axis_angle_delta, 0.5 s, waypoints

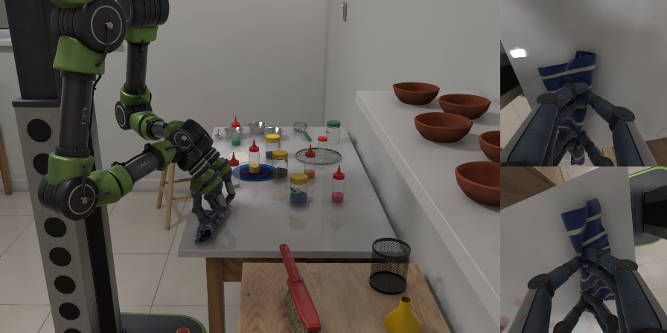R 297 -35 37, 9 0 -100, -98 16 -9, 0, tips 0 -9 145, 12 8 146, -12 9 146. L 314 52 38, 9 0 -100, 98 -16 9, 0, tips 0 5 146, 12 -3 147, -12 -3 147. Base. Camera 507 -1347 728, -7 93 -37, 100 7 -1

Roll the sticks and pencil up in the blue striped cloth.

right position: -0.4 0.0 -0.2; rotation: 0.16 0.99 0.01 0.6; thumb: 0.0 0.1 0.0; index: 0.0 -0.1 0.0; middle: 0.0 -0.1 -0.1
left position: 0.2 1.1 0.3; rotation: 0.05 1.00 0.00 2.0; gripper: 1.2; thumb: 0.0 1.0 -0.1; index: 0.0 -1.1 -0.1; middle: 0.0 -1.0 -0.1
base: 0.0 0.0 0.0
